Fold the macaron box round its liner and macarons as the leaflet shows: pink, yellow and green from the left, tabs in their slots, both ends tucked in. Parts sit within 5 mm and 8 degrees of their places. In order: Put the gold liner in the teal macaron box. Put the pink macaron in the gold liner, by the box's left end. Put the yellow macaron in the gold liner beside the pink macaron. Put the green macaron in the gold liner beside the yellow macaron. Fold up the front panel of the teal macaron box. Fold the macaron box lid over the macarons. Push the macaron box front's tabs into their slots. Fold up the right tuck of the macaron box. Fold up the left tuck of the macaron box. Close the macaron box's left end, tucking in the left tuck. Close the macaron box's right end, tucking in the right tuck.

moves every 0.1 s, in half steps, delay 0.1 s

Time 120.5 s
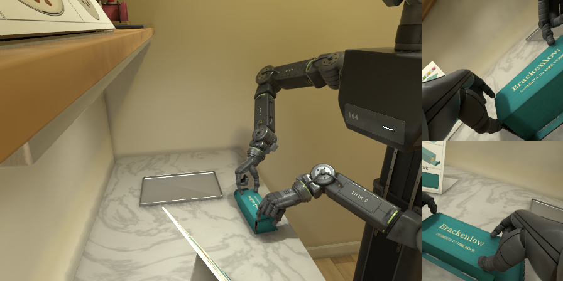C522 R527633462513586451404500474024t513514605i512565605m505537562r492534555l482533550e557556552 L536635426459591491589542518023t504486604i512437605m505463562r492466555l482467550e623613377

Rt493494499 L504500474t516495501e527502492
L501500482t512495500
hold
Rt493495500 Lt503498499
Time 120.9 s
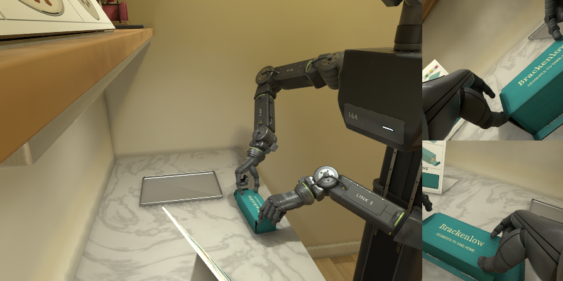C522 R527633462513586451404499474024t513514604i513564605m505537562r492534555l482533550e557557552 L537635423459591491589542518019t519482605i512437605m505463562r492466555l482467550e627614376

Lt501499499
Lt499499500
L498502500502498494500t495495500i500505500
R504522500 L498502498507498482500t494496500
R506522500 L496504494510498473500i500505500
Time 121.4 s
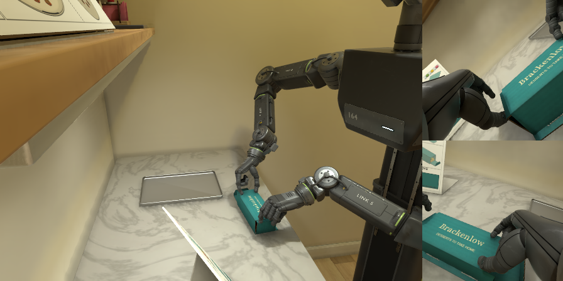C522 R527633462513586451404499474024t513514604i512565605m505537562r492534555l482533550e557557552 L537635423460591491589541518016t516480605i512439605m505463562r492466555l482467550e627614377

R508522501t492495501 L496504494512498467500t498495499i501505499
Rt492495501i498503501 L499504492515498463500t500485496i502515496m500500498r500500498l501500498
R506522500t497501500i500496500 L499504492515498463500t500497499i501504499m499500500r499500500l501500500
Rt499507499i501489499m500500498r500500498l501500499 L498502494515498463500t500491497i501510497m500500498r500500499l500500499e489504543
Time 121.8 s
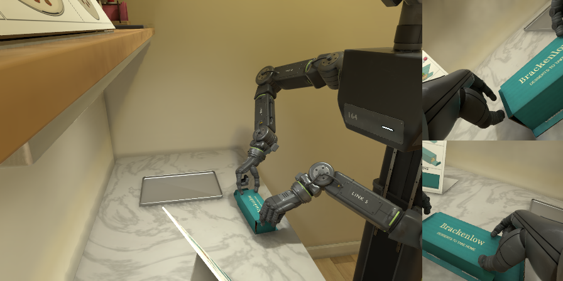C522 R528633462513586451404499474023t513516604i512567605m505537562r492534555l482533550e558556552 L537635422475597496594526521007t513474604i513447604m506463562r492466555l482467550e625614378

Rt500512498i502483497m500500497l501500498 L496502496515498463500t499509502i499492502m500500501r500500501l500500501e515510601
Rt499511498i501485497r500500497 L498506496512498469500m500500501e530508622
Rt499510499i500486498m500500497l501500498 Lr500500501
Rt497503500i499489499r500500498l500500498
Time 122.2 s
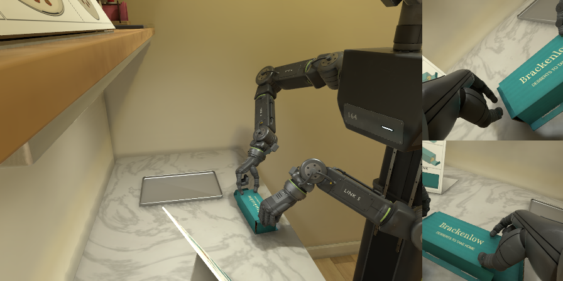C522 R527633462512586451403499474017t516521604i515565605m505537560r492534553l482533548e558557552 L537636422495600504597504524007t513475603i513447604m505463562r492466555l482467550e625615389

Rt497498501i499492500m500500497r500500498
Rt497495501i499494500r500500498l500500498 L502500496
Rt497494501i498495500m500500498r500501498
Rt497492501i498497500m501500500r500501499 L500500500
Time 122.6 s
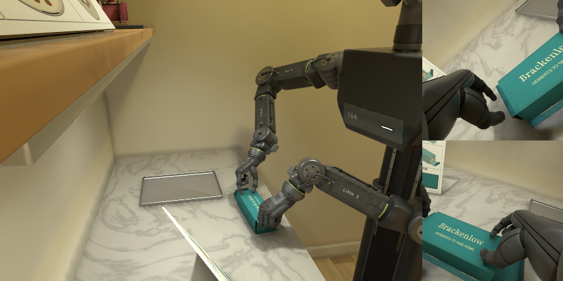C522 R527633462511586450403498474013t516525603i515564605m505537556r492534550l482533545e558557552 L537636421498600505597500524012t512478604i513444605m505463562r492466555l482467550e627615395

Rm500500502r500501501l500500501 L500502506495498514500
Rt497491501i498498500r500500502l500500502 L499504512492498528500
R506522498m499500503r500500503 L501504516494498526500
Rl500500502 L501502516
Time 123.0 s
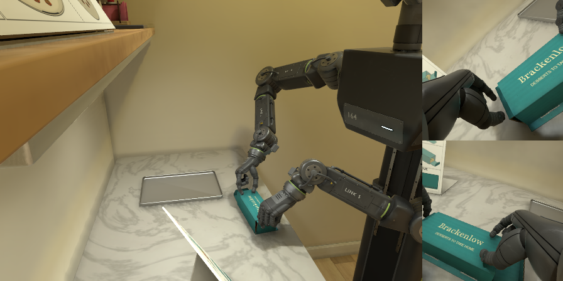C522 R527633462511586450403498474014t516524603i514564605m505537558r492535551l482533547e558557552 L537637423490599502596509525012t512479604i513444605m505463562r492466555l482467550e629615395

Ri498499500m500500502 L499500516499500508500
R508522497 L495500514
Rm500500501r500499501 L495502514
Rt497492502l500500501 L497502516t502499500
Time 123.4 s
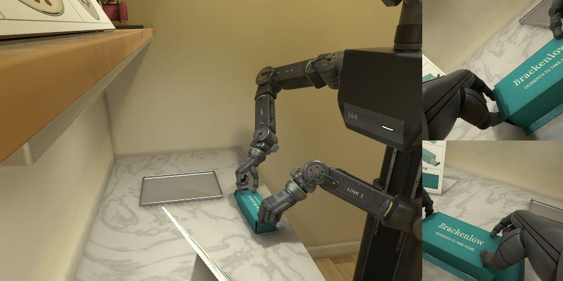C522 R527633462511586451403498474015t515523603i514565604m505537560r492535553l482533548e558557552 L537637425485599501596514525012t511479604i512444605m505463562r492466555l482467550e631615396

R506522496m500500501
R506522496 L497502510t503499501i500500501
hold
Lt504500501
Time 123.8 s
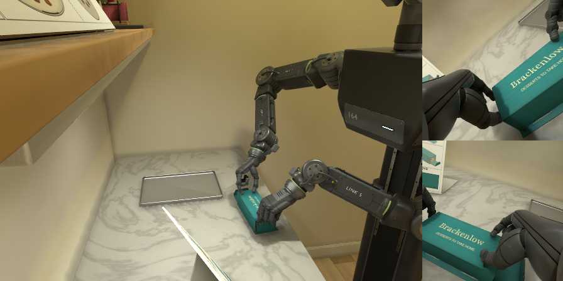C522 R527633462511586451403498474015t515524603i514565604m505537561r492534554l482533549e558557552 L537637426485599501596515525012t511478604i512443605m505463562r492466555l482467550e631615397

hold
Lt505500500
hold
Li501501500
Lt506499499i501501499
hold
R504520496 L500502498
R500518498 L501500490t506499500i501500500
R500510498t498491502i499499501r500500501 L503494482506500498500t506506500i501493500
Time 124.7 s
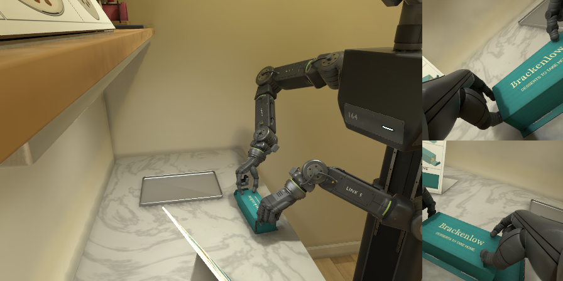C522 R527633462512586451403498474015t515524603i514565604m505537561r492534554l482533549e558557552 L537637426485599501596515525012t512478604i513444605m505463562r492466555l482467550e631615397

R500498498t498490501i499501501m500500501l501500501 L501484482516500499500t505510500i501490500
R500484506508500499500t498495501i499500501 L501474482524502498500t503510500i499492500
R497474522516502503500t497494501i499499501m500500501r500500501 L503468486530502498500t499506500i499497500
R493470540524502508500t498498500i499498500m500500501 L502468494534504500500t496501500
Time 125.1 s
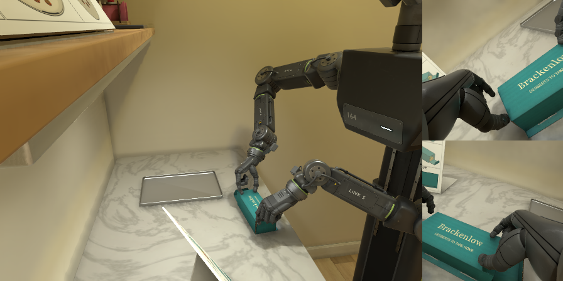C522 R526632463512588454403500474021t513517604i513564606m505537562r492534555l483533550e558555553 L536634423486598512596511525026t517488604i513435605m505463562r492466555l482467550e632615394

R494482554531502512500t499499500 L501472508536502500500t496499500
R492494564535502514500 L497478522536504500500e496500496
R489502567537502515500t500501500 L494482530538502499500e487500487
R490508561537502515500 L492492534538504499500e484500473
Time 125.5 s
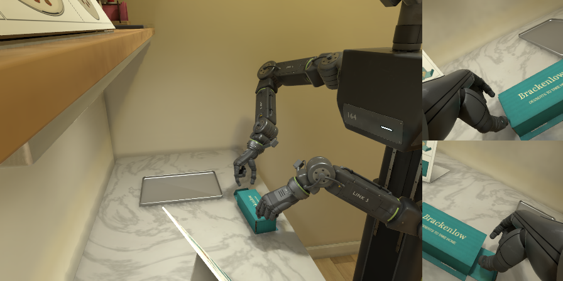C522 R525630473505595470403497475021t512515604i512562605m505537562r492534555l483533550e561551555 L536629427486594532597505525025t513487604i513435605m505463562r492466555l482467550e631615393

R493518548533502512500 L492506536536502498500e484500465
R496528536529502512500 L494520532528502500500e486498465
R496534530527502512500 L497528520e492498467
R498538524525502512500 L499532510e494498472
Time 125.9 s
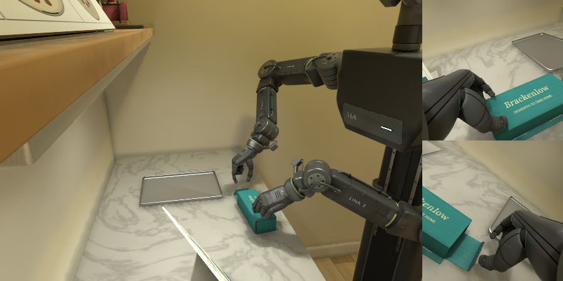C522 R523633481499599485403496476021t513516604i512562605m505537562r492534555l483533550e561551556 L535631432488588546597501525025t513487604i513435605m505463562r492466555l482467550e629615389

R501544518523502510500 L502530502e496498474
R503540510518502507500 L504524500e497498480
Lt499499501
L502522502t498496500i499504500
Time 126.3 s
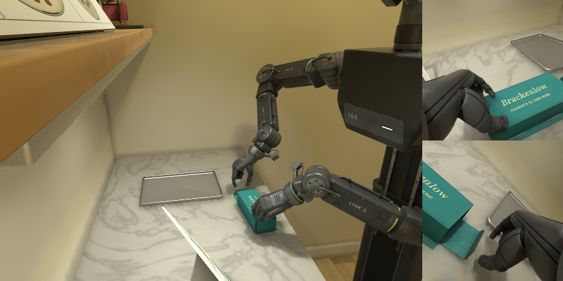C522 R523640484494600497403493476021t513516604i512562605m505537562r492534555l483533550e558555553 L535633432487586549597501525024t515486604i514435605m505463562r492466555l482467550e628614384

R498504500502500500500 Lt498490499i500510499m500500498r500500498l500500499
Lt499484497i501517497m500500497l501500498
Lt499482496i501519496r500500497
R498502498500500502500 Lt498485497m500500497l501500498
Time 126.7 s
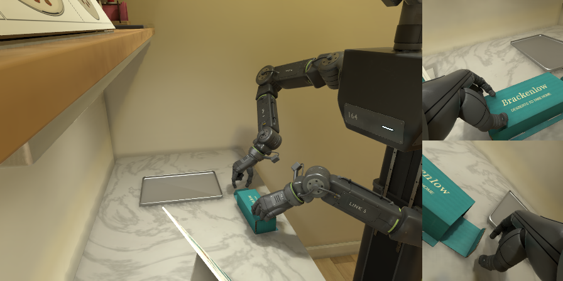C522 R523640484494600498403493476021t513516604i512562605m505537562r492534555l483533550e558556552 L534633432486586548597502525012t515475602i515438605m505463560r492466553l483467548e628615383

R500508496497500512500 Lt498498500i499511498m500500497r500500498l500500498
R505516492494498524500 Lt498516503i498496501m500500503r500500502l500500502
R509518491492496534500 Lt498519504i497494502r500500502l500500501
R502494502500500494500 L502498500500500500500t498521503i497494502
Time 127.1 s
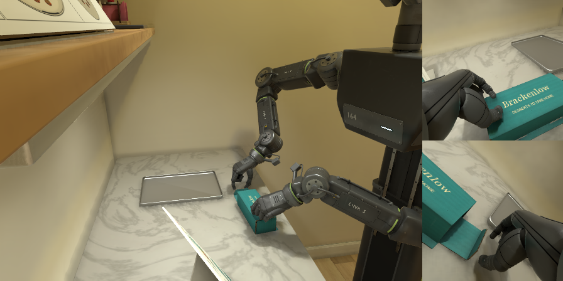C522 R522642483486599496404486475021t513516604i512562605m505537562r492534555l483533550e558557552 L534633432485586548597503525009t515472602i514439604m505464559r492467553l482467548e628615383

R500488504503502484500 L498500498t497520502i497494501r500500502l500500501
Lt495517501i497495501
Lt495513500
R502498498 Lt495510500l500500501
